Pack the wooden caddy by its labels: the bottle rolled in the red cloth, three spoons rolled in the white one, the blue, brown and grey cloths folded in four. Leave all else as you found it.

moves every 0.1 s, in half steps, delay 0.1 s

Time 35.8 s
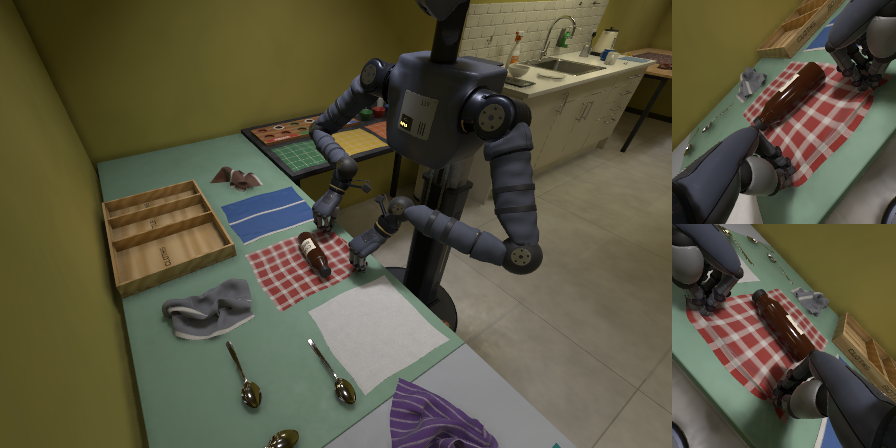C538 R497676475500600500432500426000t514540625i522550625m506550626r487547622l473549610e487626571 L522676435499600500595501530000t514452622i522453625m505454624r488453622l472451609e613631397

hold
hold
R497500501 L500498500
R497492501 L498490499
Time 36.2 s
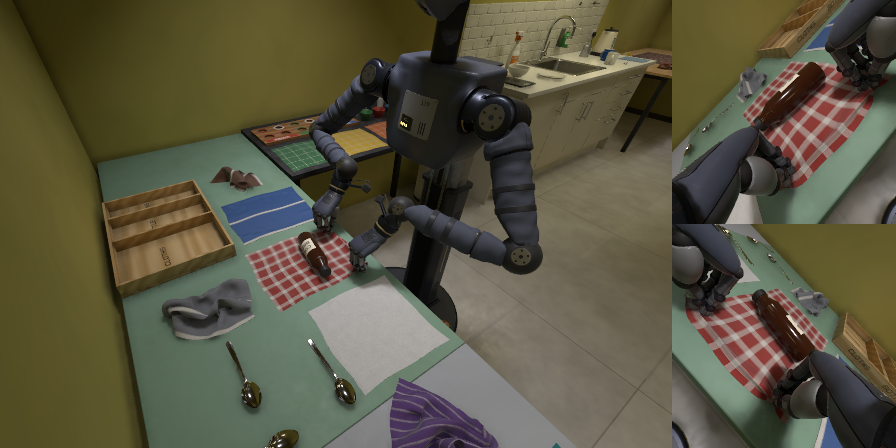C538 R497675475500600500432500426000t514541625i522550625m506550626r487547622l473549610e487626571 L522676435500600500595500530000t514451621i522453625m504454624r488453622l472451609e613631397

R495480497 L494478495498500499500
R493472496 L491470495499500497500
R489470494502498496500 L489468494502500496500
R489472492504498493500t507543476 L487472491504500493500
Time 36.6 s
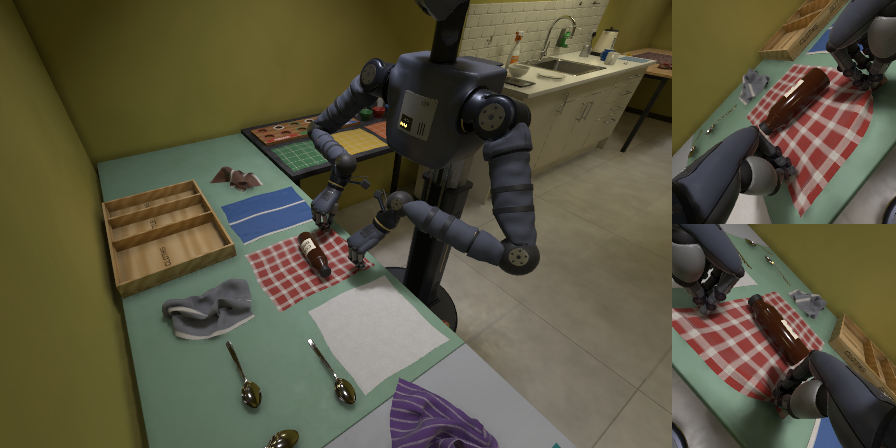C538 R496670474501600501433501426000t514541625i521549625m506551626r487547622l473549610e485625570 L520670434501600500595499530000t514451621i522453625m504454624r488453622l472451609e610630396

R484472492507500490500 L481474488506500489500t501507503i499497501m500495501r500496500l500496500
R481474488507500490500 L480476487506500489500
R480480490506500489500 L480480487506500489500
R482484491505500491500 L480484487506500492500t503487494i498511495m501502498
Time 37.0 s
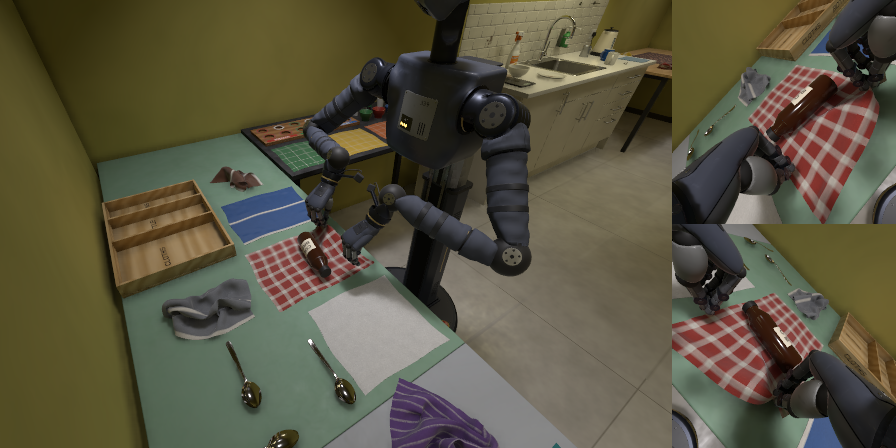C538 R492665472509599505433510426000t514541625i522550625m506551626r487547622l473549610e481623566 L516665432509599505595490530000t514452623i522448626m504452624r488450622l472448609e603629394

R486486493505500496500 L484488492505500496500t504482492i498515494m501504498
R490490493504500497500 L490492493502500496500t505478488i498517492m501505497
R496496495502500496500 L496496495t505476486i497519491m501507496
R498500499 L498498499501500498500t504481490i498515493m501505497
